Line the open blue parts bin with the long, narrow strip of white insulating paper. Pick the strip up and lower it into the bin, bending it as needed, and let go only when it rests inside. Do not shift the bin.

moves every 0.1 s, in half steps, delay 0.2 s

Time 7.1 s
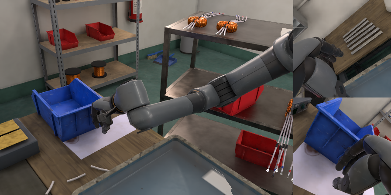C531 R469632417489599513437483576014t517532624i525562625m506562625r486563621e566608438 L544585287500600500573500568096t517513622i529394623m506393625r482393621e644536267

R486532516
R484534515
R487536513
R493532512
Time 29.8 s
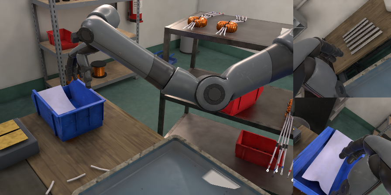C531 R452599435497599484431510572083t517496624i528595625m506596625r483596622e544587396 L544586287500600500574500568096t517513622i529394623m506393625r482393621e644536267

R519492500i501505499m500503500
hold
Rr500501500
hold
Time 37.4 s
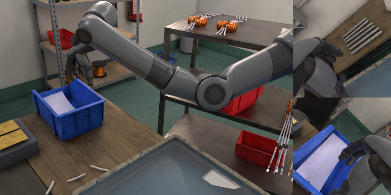C531 R454597434506600494425508566070t517504624i528590625m506590625r484587622e544586396 L544586287500600500573500568096t517513622i529394623m506393625r482393621e644536267

hold
Ri500503499
R500498500
hold
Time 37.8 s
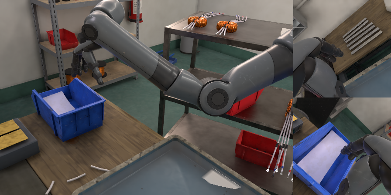C531 R457596434507600494425509566096t517488622i529605624m506606625r482606621e546588394 L544586287500600500574500568096t517513622i529394623m506393625r482393621e644536267

hold
hold
hold
hold
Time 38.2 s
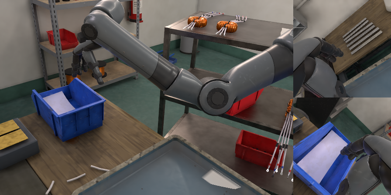C531 R457595433507600494426509566096t517487622i529604624m506607625r482607621e546588394 L544586287500600500574500568096t517513622i529394623m506393625r482393621e644536267

hold
hold
hold
hold
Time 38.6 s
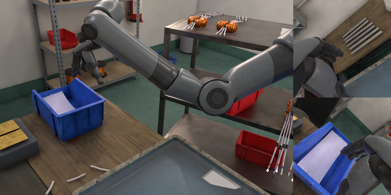C531 R457595433507600494426509566096t517487622i529604624m506607625r482607621e546588394 L544586287500600500574500568096t517513622i529394623m506393625r482393621e644536267

hold
hold
hold
hold
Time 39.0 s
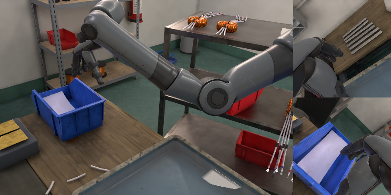C531 R457595433507600494426509566096t517487622i529604624m506607625r482607621e546588394 L544586287500600500573500568096t517513622i529394623m506393625r482393621e644536267

done
